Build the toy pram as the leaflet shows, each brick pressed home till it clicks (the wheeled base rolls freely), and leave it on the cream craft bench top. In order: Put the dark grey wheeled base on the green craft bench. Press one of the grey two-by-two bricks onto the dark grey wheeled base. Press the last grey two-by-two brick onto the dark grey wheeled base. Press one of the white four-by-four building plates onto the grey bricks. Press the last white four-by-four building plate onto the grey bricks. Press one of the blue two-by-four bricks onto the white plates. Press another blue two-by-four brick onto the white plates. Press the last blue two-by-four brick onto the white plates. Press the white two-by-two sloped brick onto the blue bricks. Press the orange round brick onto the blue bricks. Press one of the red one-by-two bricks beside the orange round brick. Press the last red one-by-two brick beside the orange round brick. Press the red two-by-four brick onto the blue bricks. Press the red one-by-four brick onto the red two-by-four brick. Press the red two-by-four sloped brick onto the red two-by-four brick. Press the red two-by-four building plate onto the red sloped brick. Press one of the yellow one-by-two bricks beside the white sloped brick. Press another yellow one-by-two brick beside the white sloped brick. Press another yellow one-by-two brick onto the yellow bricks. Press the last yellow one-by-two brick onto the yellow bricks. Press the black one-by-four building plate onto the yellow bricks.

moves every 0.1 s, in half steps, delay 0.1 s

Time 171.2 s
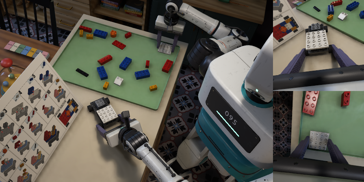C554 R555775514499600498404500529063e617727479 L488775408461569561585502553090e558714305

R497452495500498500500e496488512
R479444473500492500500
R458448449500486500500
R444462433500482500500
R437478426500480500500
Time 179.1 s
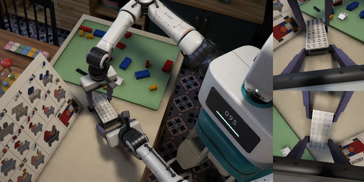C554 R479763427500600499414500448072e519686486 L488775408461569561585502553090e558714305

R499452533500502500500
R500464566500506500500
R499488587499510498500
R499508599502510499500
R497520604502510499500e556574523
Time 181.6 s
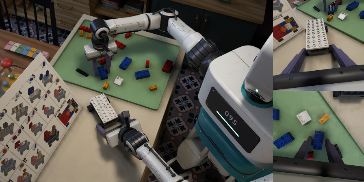C554 R479773473501600499408500462048e546718498 L488775408461569561585502553090e558714305

hold
R500498500500498500460
R500500500500498500460
R500500500500500500460
R500500500500500500465
hold
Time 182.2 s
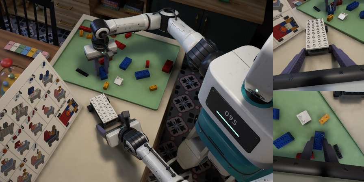C554 R479773473500600499408500461031e546718498 L488775408461569561585502553090e558714305

hold
R500486500
R500462500
R500444484
R501438455499498498500
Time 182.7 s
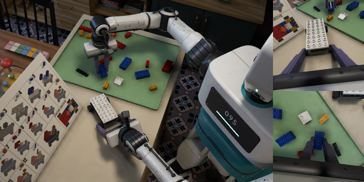C554 R479768473500600499408500461031e546717498 L488775408461569561585502553090e558714305

R502444429499494498500
R504460414500494500500
R505472406500494500500
R503476400497492499500
R501480397497492499500
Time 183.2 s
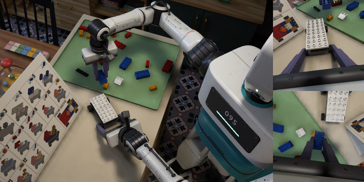C554 R479756454500600499410500457031e535708496 L488775408461569561585502553090e558714305

R502482394497492499500
R503486396498492501500
R502492398498492501500e446414453
R502502415496494500500e454440451
R501516439e467464461
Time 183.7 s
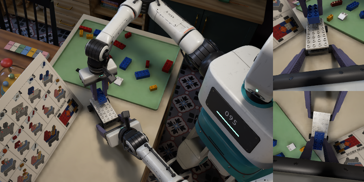C554 R480752424500600500414501450031e519683486 L488775408461569561585502553090e558714305

R499518463496498500500e481484476
hold
hold
hold
hold
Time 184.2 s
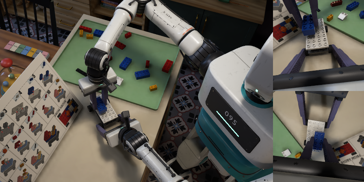C554 R480755418501600498414500449031e514678481 L488775408461569561585502553090e558714305

R499510498
R501516497
R500516500500498500500
R500512500
hold
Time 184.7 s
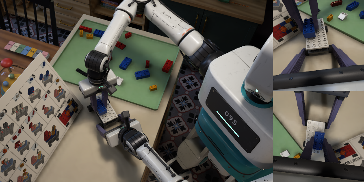C554 R480757418501600498415500448031e514679480 L488775408461569561585502553090e558714305

R500504500
R499502503
R498502504
R497502499
R499502494
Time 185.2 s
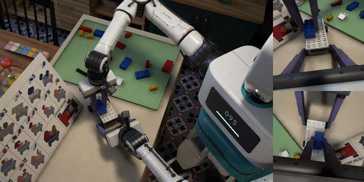C554 R479758418501600498415499448031e514679480 L488775408461569561585502553090e558714305

R501500495
R505500497
R507502503
R503502505
R499502505
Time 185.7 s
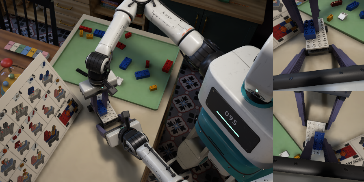C554 R480758417500600498415499448031e514679480 L488775408461569561585502553090e558714305

R496504505
R498504501
R501506497
R501510497
R502516499
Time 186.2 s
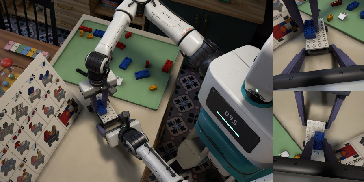C554 R480759418500600498414499448031e514679480 L488775408461569561585502553090e558714305

R501522502
R502524503
R501526502
R503524501
hold
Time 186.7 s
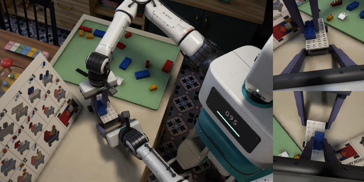C554 R480760418500600498415499448031e514679480 L488775408461569561585501553090e558714305

R505522501
hold
R503520501
R502510499
R500500500
R502498499
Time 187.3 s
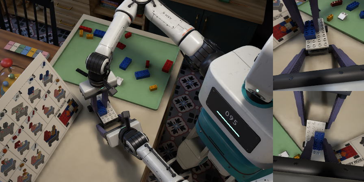C554 R480760418500600498415499448031e514679480 L488775408461569561585501553090e558714305

hold
R501498497
hold
hold
R502500499499500498540
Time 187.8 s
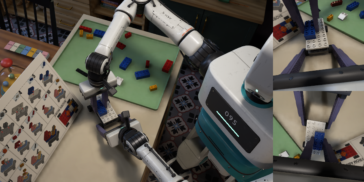C554 R480759418500600498415499448031e514679480 L488775408461569561585501553090e558714305

R502500499499500498540
R502500499500500500540
R502500499500500500540
R500500500499500498540
R498500501499500498528
hold
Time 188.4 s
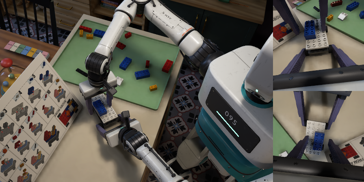C554 R480759417501600498415500448070e514678480 L488775408461569561585502553090e558714305

hold
hold
hold
R500496500
R500472500
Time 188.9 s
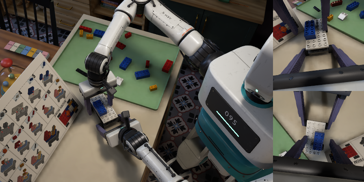C554 R480759418501600498415500448080e514679480 L488775408461569561585502553090e558714305

R503450505
R513452534500492500500
R527468568502484499500
R533490590502480499500
R536506600500478500500e576626557
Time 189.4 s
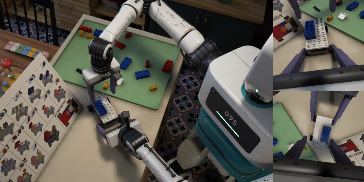C554 R482750425501600498418500443080e520684487 L488775408461569561585502553090e558714305

R538518603502476499500e582632540
R539524607504478500500e588610526
R538526606503478501500e595576522
R540528609503478498500e596548520
R537526608503478498500e592538513
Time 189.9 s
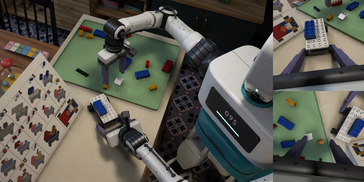C554 R493754455500600497433498426080e544715498 L488775408461569561585501553090e558714305

R533524606504478500500
R535522605504478500500
R535520601503478498500
R527518584502482499500
R521514562503486501500
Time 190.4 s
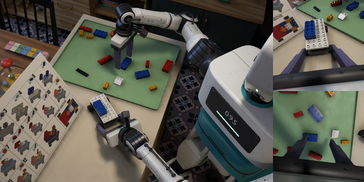C554 R501760482501600498450499414080e567724499 L488775408461569561585502553090e558714305

R512508535
hold
R499500503
R501500502502498499500
hold
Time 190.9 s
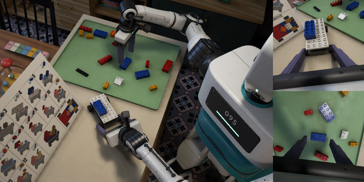C554 R503762489501600499454499411080e572725498 L488775408461569561585502553090e558714305

R500500500500500500500
hold
hold
R499500498
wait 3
R498516501
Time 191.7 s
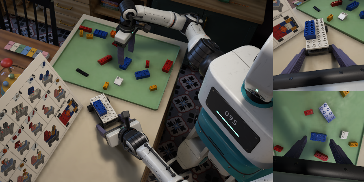C554 R503762489501600499454500411080e572725499 L488775408461569561585502553090e558714305

R497532502
R497542502500502500500
R498542501
R498534501
R498524501
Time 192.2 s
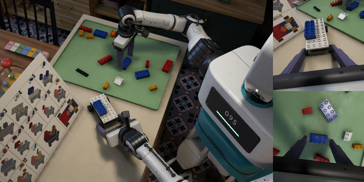C554 R503770489501600499453500411080e574726498 L488775408461569561585502553090e558714305

R498514501
R500504500
hold
hold
R500500500500500500460
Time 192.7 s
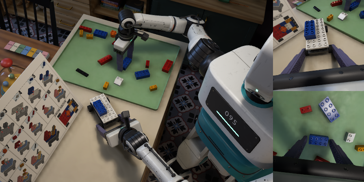C554 R502773489501600499453500412080e575727497 L488775408461569561585502553090e558714305

R500500500500500500460
R500500500500500500460
R500500500500500500460
R500496500500500500490
R501474502500500500490
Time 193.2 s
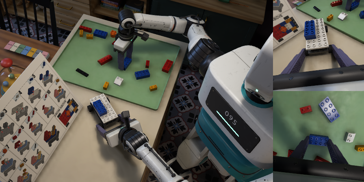C554 R502773489501600499453500412063e575727497 L488775408461569561585502553090e558714305

R499450498500498500490
R492440472500486500500
R487446443500474500500
R482460427500468500500
R479476419499464498500
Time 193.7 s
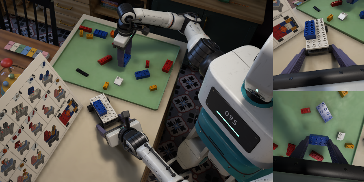C554 R501761483501600500463500407063e569724499 L488775408461569561585502553090e558714305

R477486416499464498500
R476488414498464501500
R478488413498464501500
R479490415498464501500
R478490417497464499500
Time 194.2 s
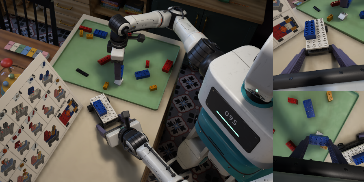C554 R494757460501600501496501400063e552716500 L488775408461569561585501553090e558714305

R479490419497464499500
R478492417498464501500
R478492417498464501500
R478490417497464499500
R478490420497464499500
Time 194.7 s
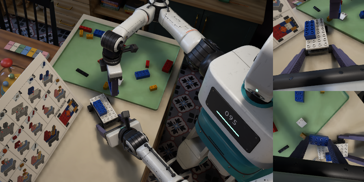C554 R488755439502600501527501404063e532700495 L488775408461569561585501553090e558714305

R482490434497470502500
R488492449497478502500
R494496474
R498500492
hold
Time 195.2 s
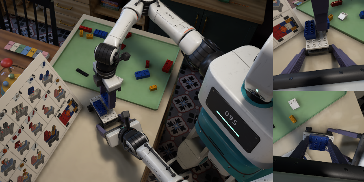C554 R483752421501600501551500414063e519686487 L488775408461569561585502553090e558714305

R500500500
hold
hold
hold
R497512499
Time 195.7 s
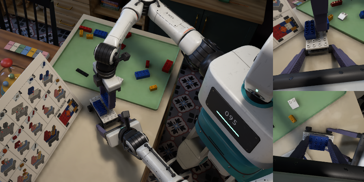C554 R483752420501600500551500414063e519686487 L488775408461569561585501553090e558714305

R496522500
R497524499
R497518499
R498512501
R500510500
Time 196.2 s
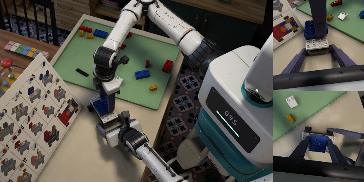C554 R482757420501600500551500414063e519686486 L488775408461569561585501553090e558714305

R499508498
R496504498
R497502499
hold
hold
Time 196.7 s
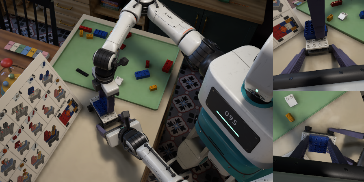C554 R482759420501600500551500414063e518686486 L488775408461569561585501553090e558714305

R498500501
R496500500
R496502498
R500502496
R504502495
R503502498
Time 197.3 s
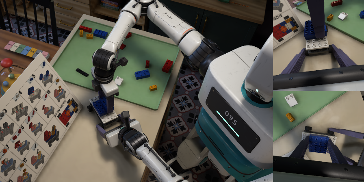C554 R482759420502600501551500414063e518686485 L488775408461569561585502553090e558714305

R503502505
R500502504
R498502504
hold
R500504500
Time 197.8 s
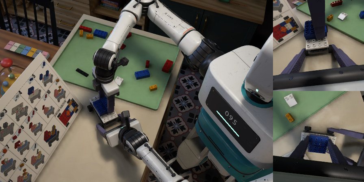C554 R482759420501600500551499414063e518686486 L488775408461569561585501553090e558714305

R500510500
R500516500
R499520503
R500522504
R499524503e498498497
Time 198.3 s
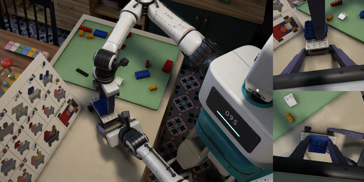C554 R482759420501600500551500414063e518686486 L488775408461569561585501553090e558714305

R501522502e497490495
hold
R504522502
hold
R502520503
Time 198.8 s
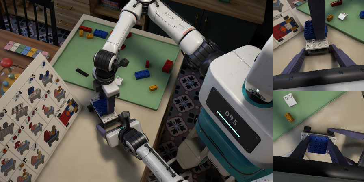C554 R482760420501600500551500414063e518685486 L488775408461569561585502553090e558714305

R501512502
R499502503
hold
R500500500
hold
hold
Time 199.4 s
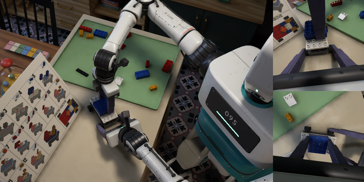C554 R482760420501600500551499414063e518685486 L488775408461569561585501553090e558714305

hold
R499502503502500499517
hold
hold
hold
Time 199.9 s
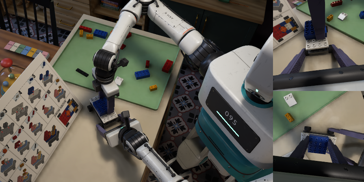C554 R482760420501600500551499414063e518685486 L488775408461569561585501553090e558714305

hold
hold
R501494497
R501472497
R503450501500502500500
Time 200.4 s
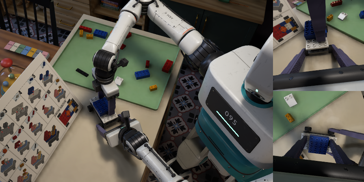C554 R482760420502600501551500414080e518684485 L488775408461569561585501553090e558714305

R513450513500514500500
R522464529500528500500
R526484536500534500500
R527498537500536500500
R527506537502538499500
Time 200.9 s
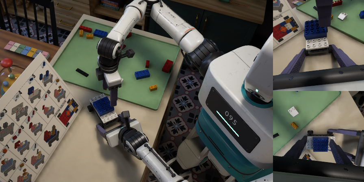C554 R486749426501600500536499407080e524690491 L488775408461569561585501553090e558714305

R527508537502538499500
R527510537502538499500e538554517
R528510539502538499500e541552515
R528510539502536499500e542550512
R527510537500536500500e547542512
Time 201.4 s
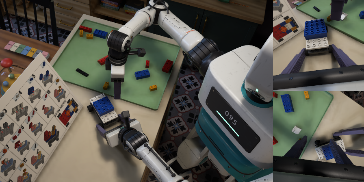C554 R494751437501600500500500400080e534707496 L488775408461569561585502553090e558714305

R528510539500538500500e549524512
R528512539502538499500e550516514
R528512539501536497500e550522510
R527512537499536498500e552528506
R527512537500538500500e552528501
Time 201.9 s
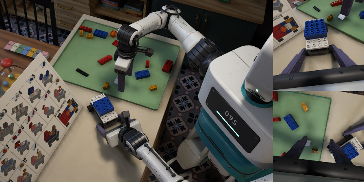C554 R503754448501600499465499406080e549716499 L488775408461569561585501553090e558714305

R529512536502538499500
R526512536502536499500e553512503
R525512538502536499500e556504504
R528510539502538499500e559512502
R530510538500538500500e557518494
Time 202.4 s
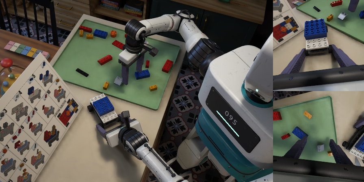C554 R511757457501600499437500422080e564721500 L488775408461569561585502553090e558714305

R527510537500536500500
R527510537502536499500
R527512537502536499500
R526512536500536500500
R522510529500530500500
